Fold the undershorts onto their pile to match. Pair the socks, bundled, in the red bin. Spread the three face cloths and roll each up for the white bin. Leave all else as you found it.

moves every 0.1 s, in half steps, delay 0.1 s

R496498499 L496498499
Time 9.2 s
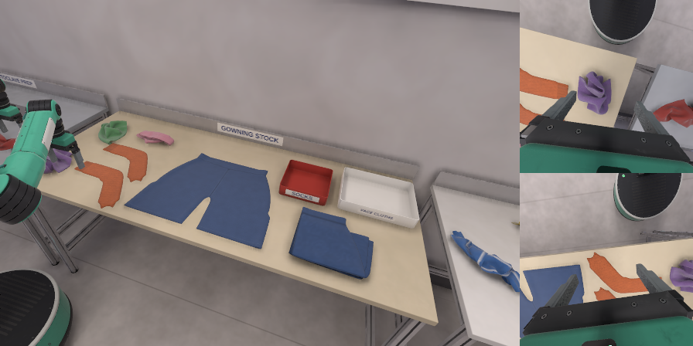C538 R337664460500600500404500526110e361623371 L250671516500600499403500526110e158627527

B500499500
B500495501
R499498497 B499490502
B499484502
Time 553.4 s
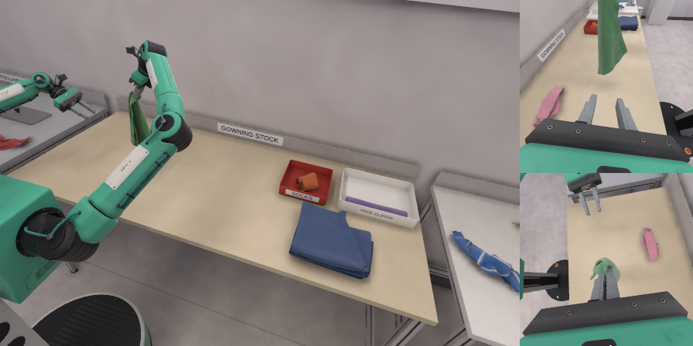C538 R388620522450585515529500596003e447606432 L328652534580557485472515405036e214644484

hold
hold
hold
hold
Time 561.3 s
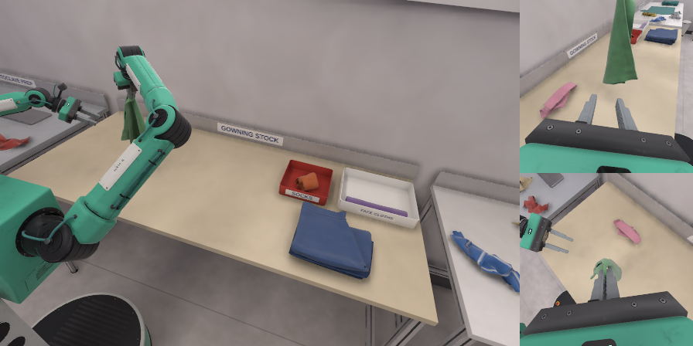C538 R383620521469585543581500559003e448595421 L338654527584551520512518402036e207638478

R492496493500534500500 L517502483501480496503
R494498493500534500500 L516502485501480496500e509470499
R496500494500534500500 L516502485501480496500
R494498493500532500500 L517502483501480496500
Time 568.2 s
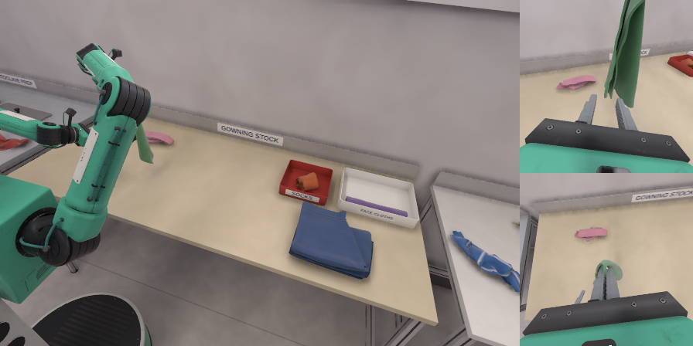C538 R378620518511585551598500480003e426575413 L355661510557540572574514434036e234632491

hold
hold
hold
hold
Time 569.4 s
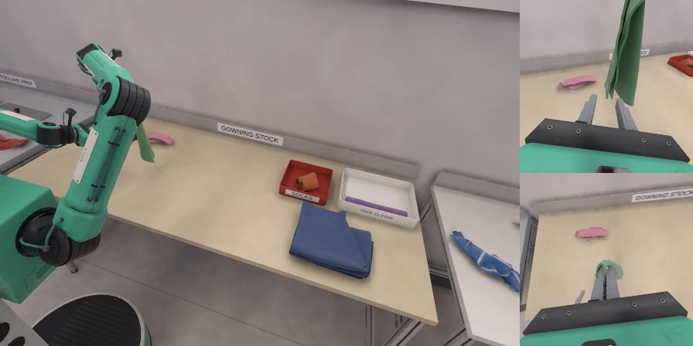C538 R378620518511585551598500480003e426575413 L355661510557540572574514434036e233632491

hold
hold
hold
hold
hold
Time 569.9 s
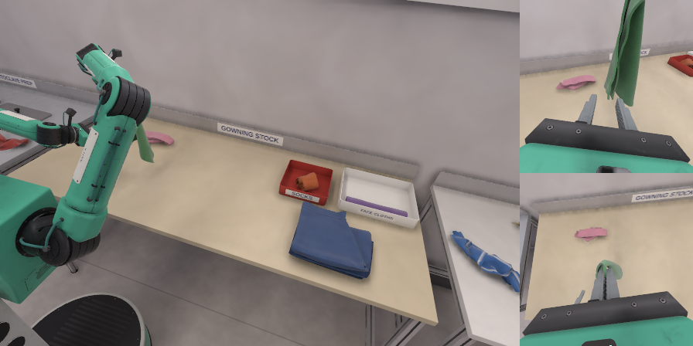C538 R378620518511585551598500480003e426575413 L355661510557540572574514434036e233632491

hold
hold
hold
hold
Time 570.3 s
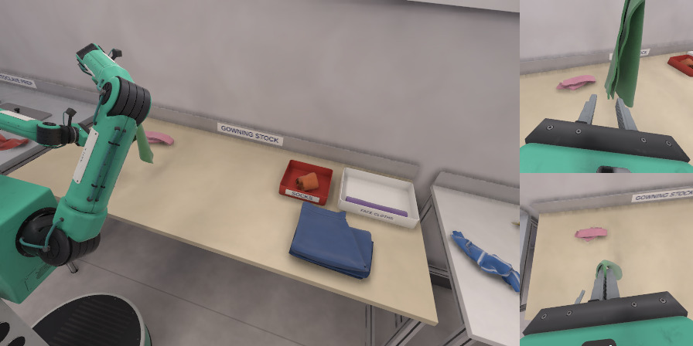C538 R378620518511585551598500480003e426575413 L355661510557540572574514434036e233632491

hold
hold
hold
hold
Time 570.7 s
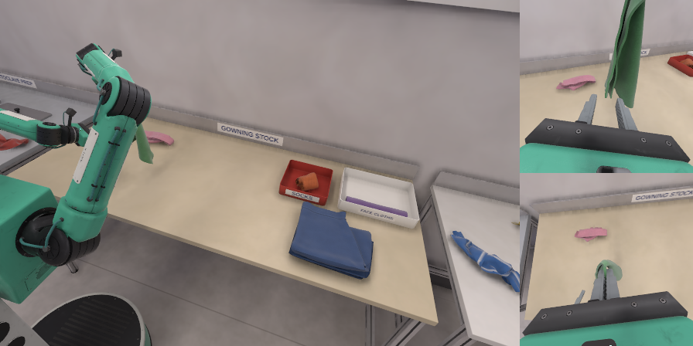C538 R378620518511585551598500480003e426575413 L355661510557540572574514434036e233632491

hold
hold
L514508514500500500496
L527520531500500500492
L531524537
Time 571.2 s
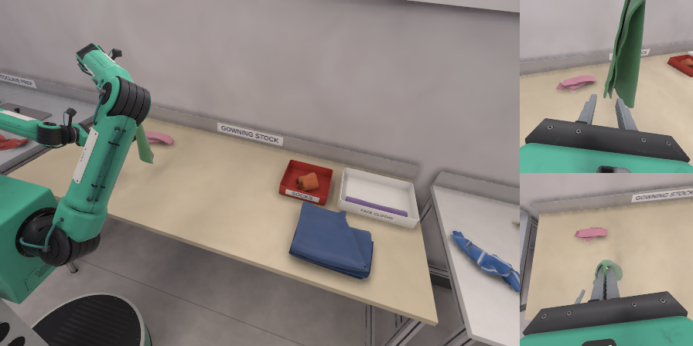C538 R378620518511585551598500480003e427575413 L356662511557540572574514434035e234632492

L527518531502500501496e522512510
L518510520e519508507
L511504510e509508505
L506502502e508504503
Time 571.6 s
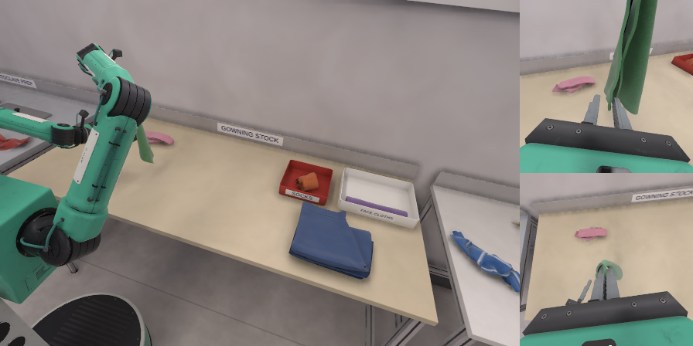C538 R379620518511585551598500480003e426575413 L361667518556540572574515434024e239635494

L503502499
hold
L501498498500500500492
hold
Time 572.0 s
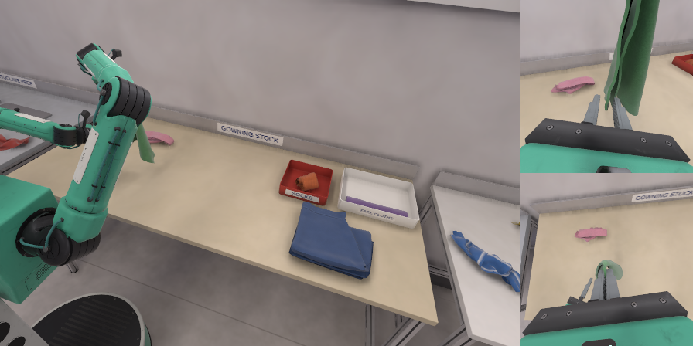C538 R378620518511585551598500480003e426575413 L362667519557540572574515434024e240636494

hold
hold
L499498497500500500493
hold
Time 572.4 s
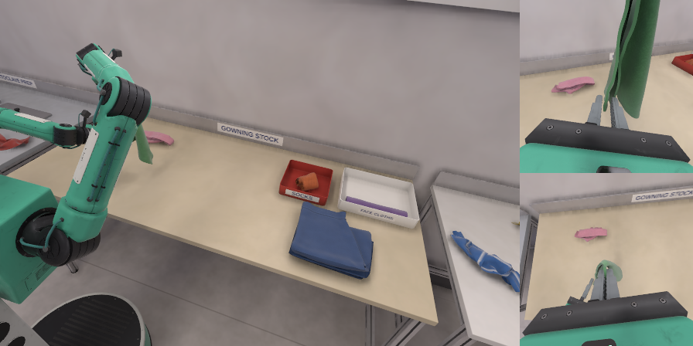C538 R378620518511585551598500480003e426575413 L362667519557540572574515434016e240636494

L501498498500500500495
hold
hold
hold
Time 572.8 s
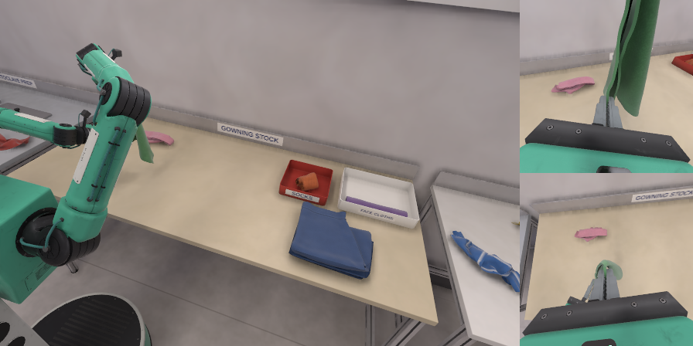C538 R378620518511585551598500480003e426575413 L362667519557540572574515434003e240636494

hold
hold
hold
hold
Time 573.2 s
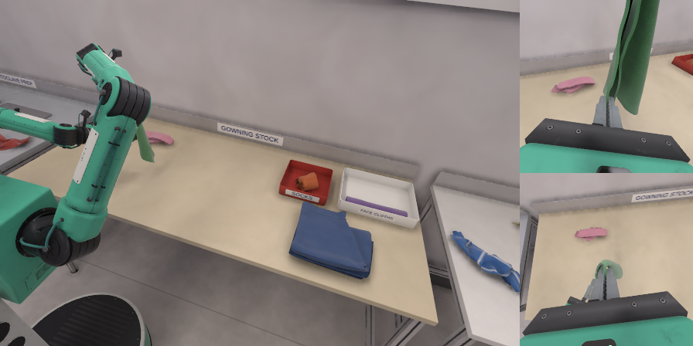C538 R378620518511585551598500480003e426575413 L362667519557540572574515434003e240636494

hold
hold
hold
hold
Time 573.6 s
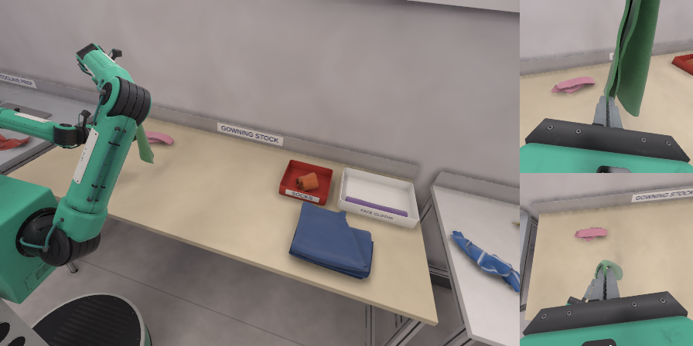C538 R378620518511585551598500480003e426575413 L362667519557540572574515434003e240636494

hold
hold
hold
hold
R508506496497488497500 L490492505497508509500
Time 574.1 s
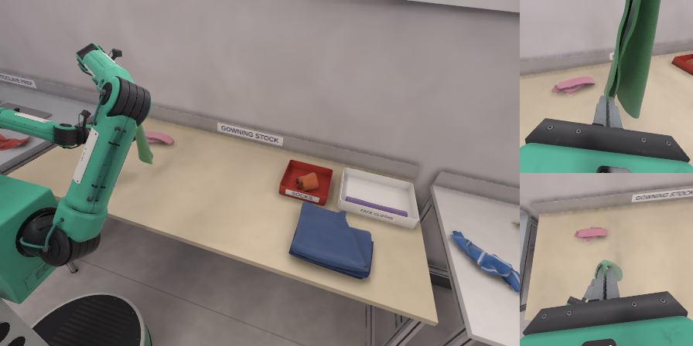C538 R378620518511585551598500480003e426575413 L362667519557540572574515434003e240636494

R516514497494474493500 L479488511493518519500
R518518498492468493500 L475484514494522521500
R518520498492468493500 L476486512494522521500
R518520498492468493500 L476486512492520523500e474460478
